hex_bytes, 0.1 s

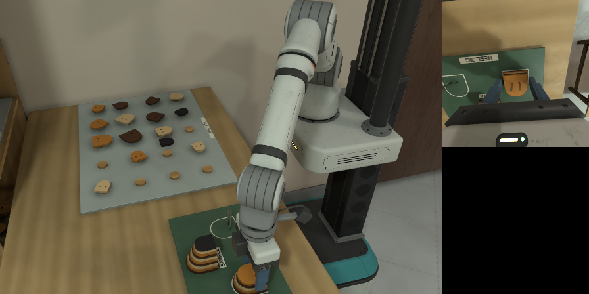R 67 662 497, 0 100 1, 29 1 -96, 59. Base. Camera 709, 0 58 81, 100 0 0

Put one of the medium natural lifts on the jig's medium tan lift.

8037F1718800800800759800800800
